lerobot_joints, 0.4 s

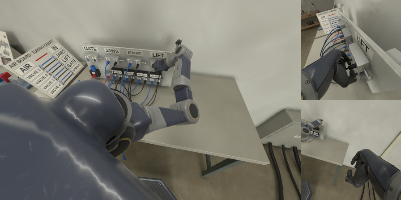R joints 85 85 -43 62 119 -109 -33, 380 -475 1271, 1 45 -90, 82 51 26, 10, tips 17 29 106, 18 64 108, 6 44 74, -10 40 66, -21 39 59. L joints -5 64 53 59 -85 -80 96, 560 521 1037, 33 27 -91, 63 -77 0, 9, tips 18 -29 106, 18 -62 107, 6 -46 63, -10 -44 55, -22 -42 50. Torso joints 658. Base. Head 50 50. Camera 83 57 1515, 41 49 -77, 77 -64 0
{"right_j1.pos": 85.1, "right_j2.pos": 84.7, "right_j3.pos": -43.4, "right_j4.pos": 61.5, "right_j5.pos": 119.4, "right_j6.pos": -108.9, "right_j7.pos": -32.7, "right_grip.pos": 10, "right_thumb_x.pos": 17.2, "right_thumb_y.pos": 29.3, "right_thumb_z.pos": 106.5, "right_index_x.pos": 17.7, "right_index_y.pos": 64.1, "right_index_z.pos": 108.1, "right_middle_x.pos": 6.4, "right_middle_y.pos": 43.8, "right_middle_z.pos": 73.8, "right_ring_x.pos": -9.8, "right_ring_y.pos": 40.1, "right_ring_z.pos": 66.3, "right_little_x.pos": -21.1, "right_little_y.pos": 39.0, "right_little_z.pos": 59.3, "left_j1.pos": -4.8, "left_j2.pos": 63.8, "left_j3.pos": 53.5, "left_j4.pos": 59.5, "left_j5.pos": -84.9, "left_j6.pos": -80.2, "left_j7.pos": 95.9, "left_grip.pos": 10, "left_thumb_x.pos": 17.9, "left_thumb_y.pos": -29.5, "left_thumb_z.pos": 106.4, "left_index_x.pos": 18.2, "left_index_y.pos": -62.1, "left_index_z.pos": 107.4, "left_middle_x.pos": 6.1, "left_middle_y.pos": -45.5, "left_middle_z.pos": 62.8, "left_ring_x.pos": -10.1, "left_ring_y.pos": -43.7, "left_ring_z.pos": 55.3, "left_little_x.pos": -21.9, "left_little_y.pos": -41.8, "left_little_z.pos": 50.4, "t1.pos": 658.4, "forward.pos": 0.0, "left.pos": 0.0, "turn_left.pos": 0.0, "pan.pos": 50.0, "tilt.pos": 49.9}

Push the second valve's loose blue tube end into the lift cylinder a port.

{"right_j1.pos": 85.1, "right_j2.pos": 84.7, "right_j3.pos": -43.4, "right_j4.pos": 61.5, "right_j5.pos": 119.4, "right_j6.pos": -108.9, "right_j7.pos": -32.7, "right_grip.pos": 10, "right_thumb_x.pos": 17.2, "right_thumb_y.pos": 30.1, "right_thumb_z.pos": 105.9, "right_index_x.pos": 17.6, "right_index_y.pos": 64.0, "right_index_z.pos": 108.1, "right_middle_x.pos": 6.4, "right_middle_y.pos": 44.1, "right_middle_z.pos": 73.8, "right_ring_x.pos": -9.8, "right_ring_y.pos": 40.2, "right_ring_z.pos": 66.4, "right_little_x.pos": -21.5, "right_little_y.pos": 39.7, "right_little_z.pos": 58.6, "left_j1.pos": -5.0, "left_j2.pos": 63.8, "left_j3.pos": 53.4, "left_j4.pos": 59.9, "left_j5.pos": -84.9, "left_j6.pos": -80.4, "left_j7.pos": 95.6, "left_grip.pos": 10, "left_thumb_x.pos": 17.9, "left_thumb_y.pos": -29.8, "left_thumb_z.pos": 106.3, "left_index_x.pos": 18.2, "left_index_y.pos": -64.2, "left_index_z.pos": 107.5, "left_middle_x.pos": 6.1, "left_middle_y.pos": -44.6, "left_middle_z.pos": 70.8, "left_ring_x.pos": -10.0, "left_ring_y.pos": -40.2, "left_ring_z.pos": 61.5, "left_little_x.pos": -22.0, "left_little_y.pos": -39.6, "left_little_z.pos": 54.4, "t1.pos": 658.4, "forward.pos": 0.1, "left.pos": 0.1, "turn_left.pos": 0.0, "pan.pos": 49.8, "tilt.pos": 49.9}
